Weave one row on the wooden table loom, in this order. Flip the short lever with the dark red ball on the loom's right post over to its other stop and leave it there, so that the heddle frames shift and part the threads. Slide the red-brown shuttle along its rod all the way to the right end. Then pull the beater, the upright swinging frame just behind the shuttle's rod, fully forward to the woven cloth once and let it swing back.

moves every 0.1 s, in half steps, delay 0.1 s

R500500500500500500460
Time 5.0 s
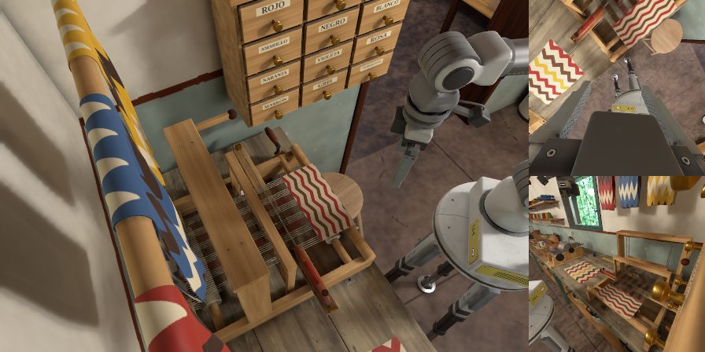C556 R561647349500600500533500594080e646594358

R487504511501498502460
R468508529505496505460
R445514552508494510460
R427518566509492513460
R419520574510490515469
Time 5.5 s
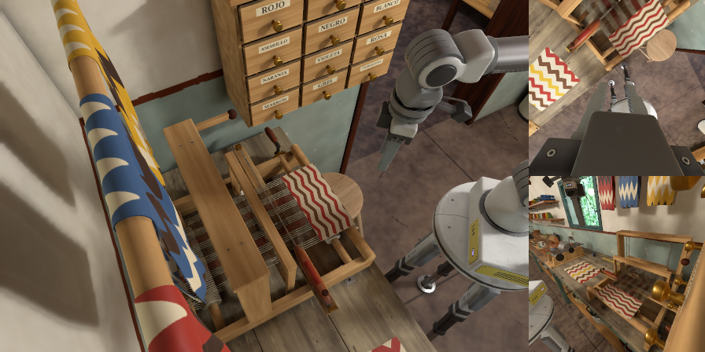C556 R554649356495600504530498595024e642595359

R414520577512490518500
R416520577512490518500
R416520577512490518500
R414520577512490516500
R414520577512488516500
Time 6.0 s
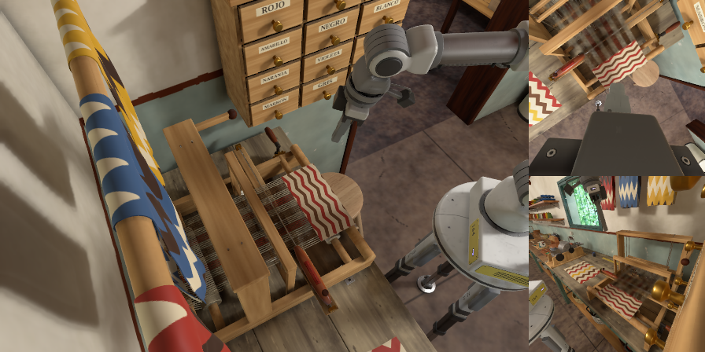C556 R532654375481597512522492597000e631598363

R414520577512488518500
R414520577512490518500
R414518577512490518500
R414520575512490518500
R414522575512490518500
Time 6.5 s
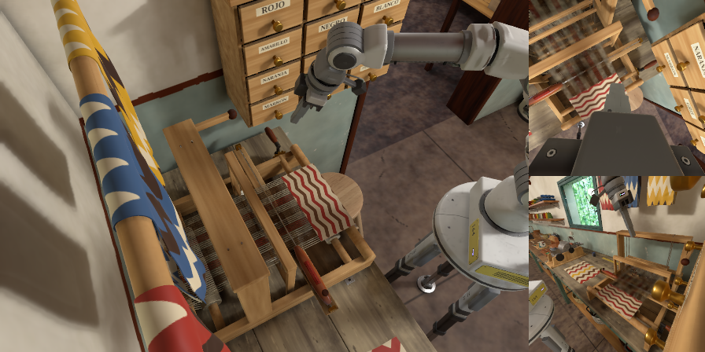C556 R510659395467592519514485598000e617604368

R415524571512490518500
R418528567512490518500
R421532566512490518500
R423536558510490515500
R424542552510490515500
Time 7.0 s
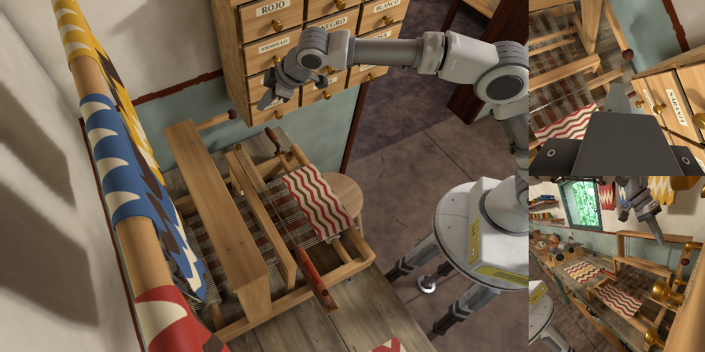C556 R490667413453585525508476597000e604613376

R435546541509492515500
R451542530507494512500
R469528517506496508500
R486514507
hold
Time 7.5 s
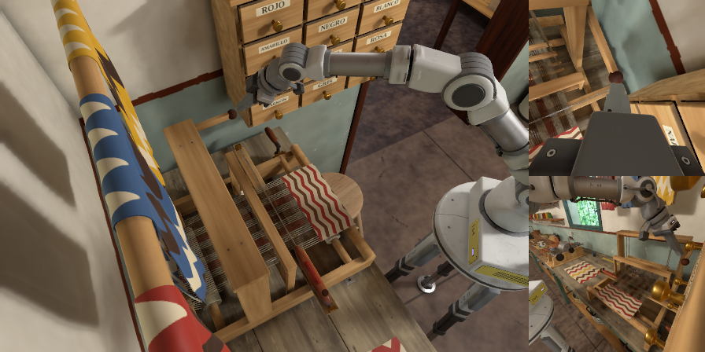C556 R477676421444578527505471595000e595623381

R500500500499500502500
R500500500
hold
R498502499
R488518505
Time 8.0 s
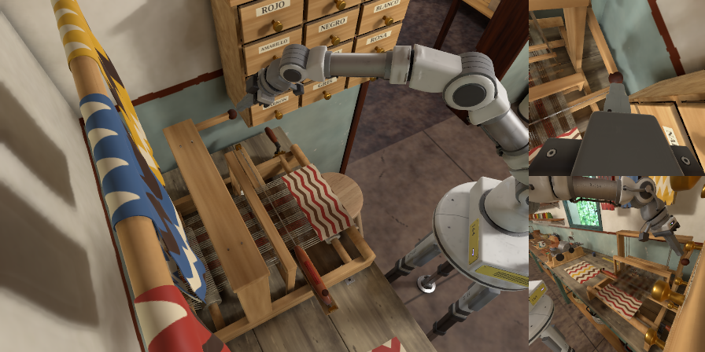C556 R477676421443578527505471595000e595623381

R479536509
R479548509
R484554504
R488558499
R487564495
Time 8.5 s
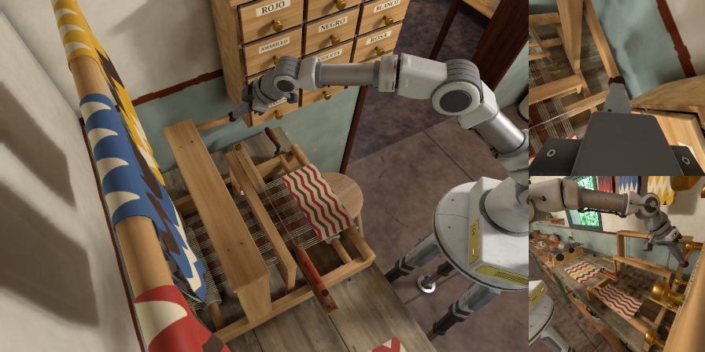C556 R473686423444578527505471595000e591628382

R482560491
R482556491
R484544492
R487530495
R493514496
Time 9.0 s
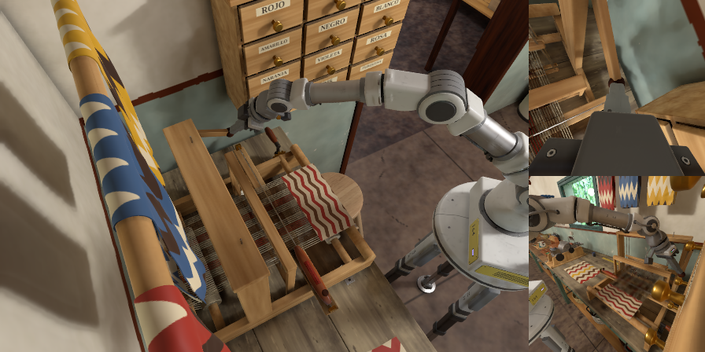C556 R469700421444578527505471596000e587634382

R496508499
hold
hold
R513490489498500499532
R532474473
R552472445499494498500
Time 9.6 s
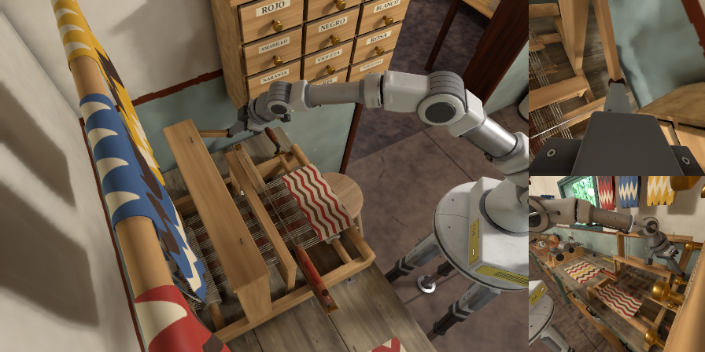C556 R470700420444578527505471595005e587633381

R562490421495490495500
R562514405494488492500
R561524402494488490500
R561528400494488490500
R561528400492488490500
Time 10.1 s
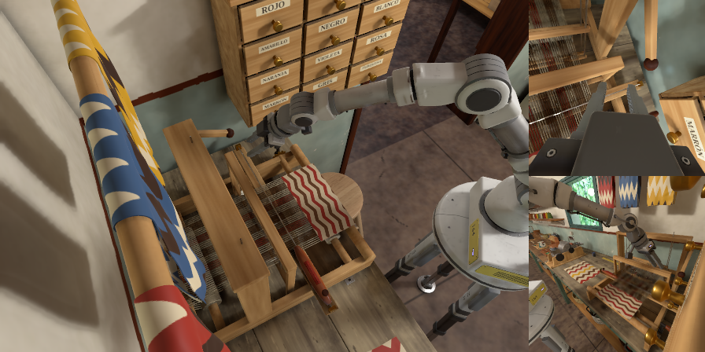C556 R484699401445581520497474596032e598618374

R564528397492488492500
R564528399492488492500
R564528399492486490500
R561528400492486490500
R561526400492488492500
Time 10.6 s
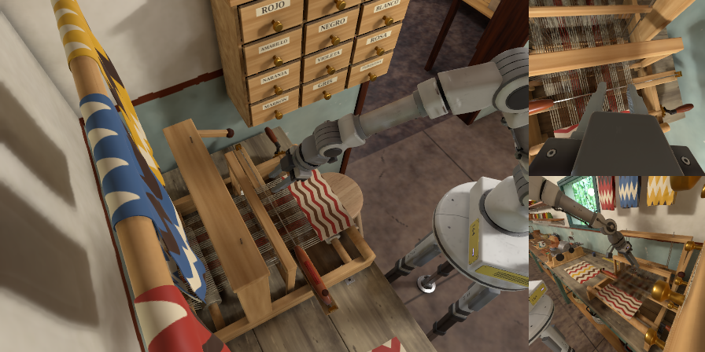C556 R500706375449586509485481597032e607610367

R562528396492488492500
R564528399494486492500
R561528402494486490500
R564526399492488490500
R562526398492488492500
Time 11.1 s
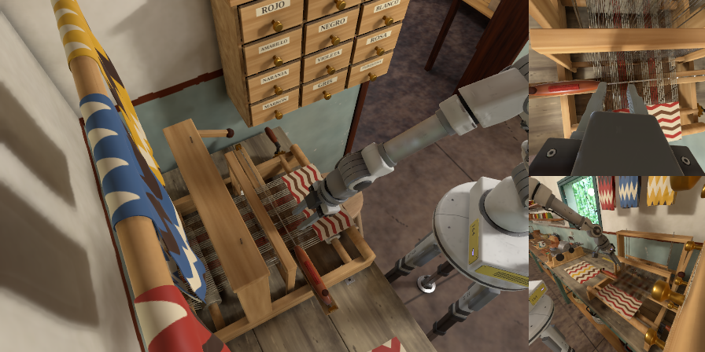C556 R516713349455589499472488595032e613606360

R561528400494488492500
R559532402494486492500
R552538406494488492500
R542546412492488492500
R525550430494490492500
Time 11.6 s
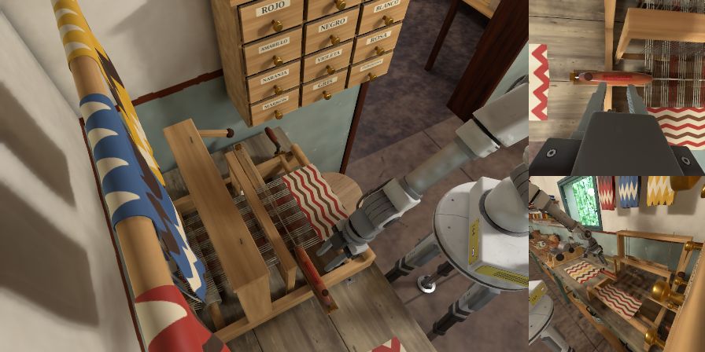C556 R530721324462592489462495592032e614605353

R511546449495492495500
R505528474
hold
R500500500
hold
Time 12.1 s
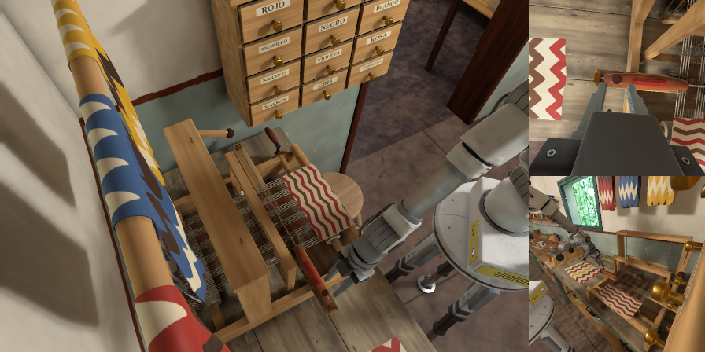C556 R534729313466593484457500590032e609609349

hold
R493520496
R486540492
R482548491
R485538494
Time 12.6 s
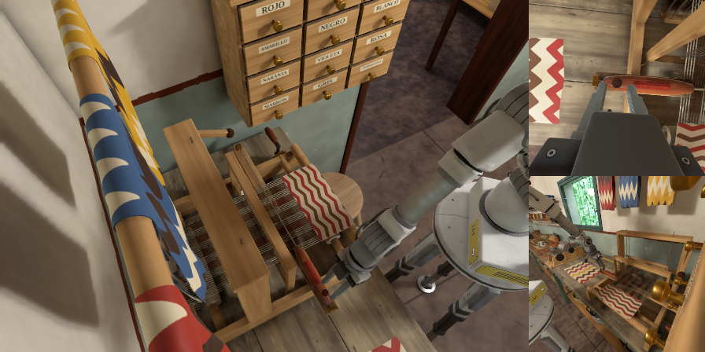C556 R532735312466593484457500590032e606611348

R493522496
hold
hold
hold
R492500514500500500484
R483500533
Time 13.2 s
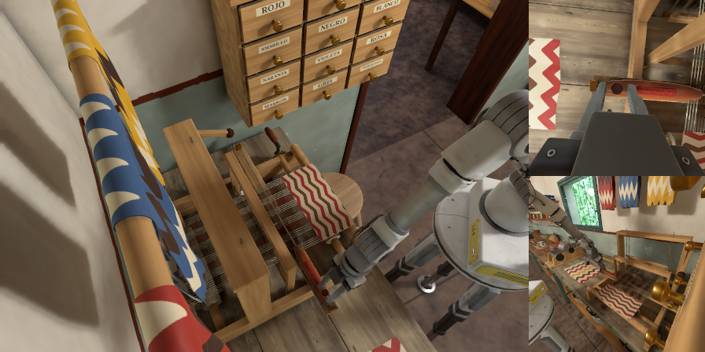C556 R530738311466593484457500590032e602614346

R469500562
R460500581500500500497
R452500597
R450500603
R448500604
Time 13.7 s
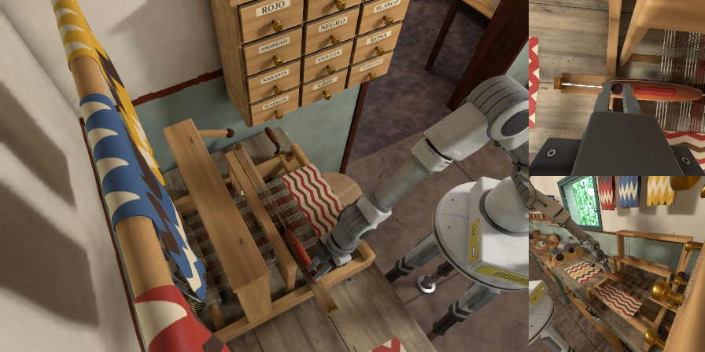C556 R523738327466593484457500590018e598616359

R448500604
R447500606
R448500604
R448500604
R448500604
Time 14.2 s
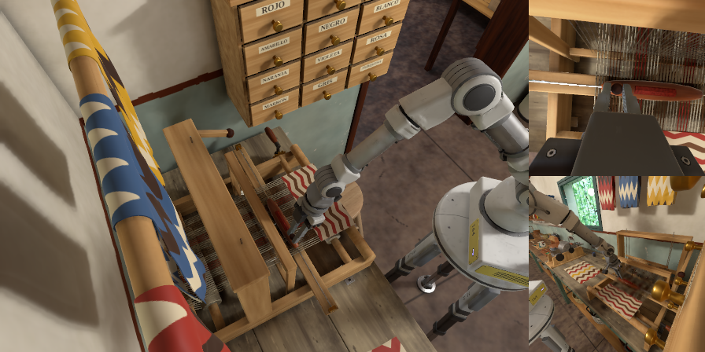C556 R510738354466593484457500590018e594623379

R448500604
R447500606
R448500604
R448500604
R451500599
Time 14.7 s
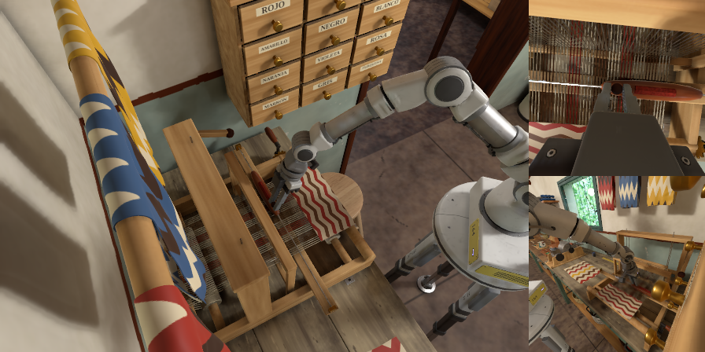C556 R497738381467593484457500590018e591635394

R455500592
R465500571
R475500547
R488500524
R496500509500500500500
